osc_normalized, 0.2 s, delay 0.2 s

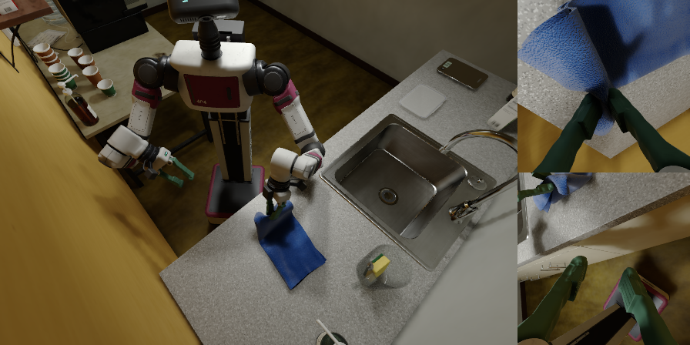R 400 -68 1077, 14 65 -75, 22 -76 -61, 38. L 473 229 1008, 41 -9 -91, 78 54 30, 7. Camera 786 197 1791, -51 -3 -86, -7 100 1

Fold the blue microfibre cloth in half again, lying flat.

[0.000, 0.000, 0.000, 0.000, 0.000, 0.000, 0.24, 0.141, 0.104, 0.002, 0.077, -0.029, 0.042, 0.89]
